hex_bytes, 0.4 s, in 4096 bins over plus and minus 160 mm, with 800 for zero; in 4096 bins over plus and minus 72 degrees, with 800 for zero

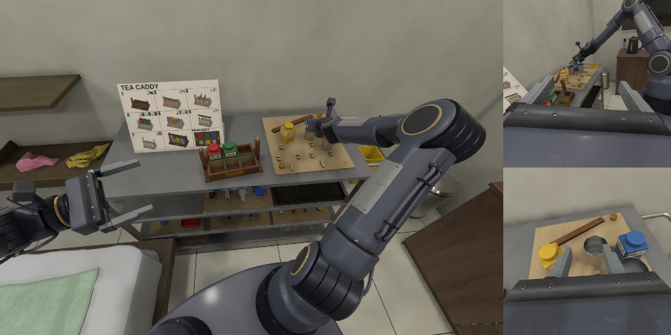R 269 542 697, 1 52 85, 100 0 -1, 51. L -242 362 246, 87 7 49, 47 20 -86, 110. Base. Camera 691, 0 77 63, 100 0 0

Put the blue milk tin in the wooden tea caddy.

842C489027D280F820891801801805800800800000800800800
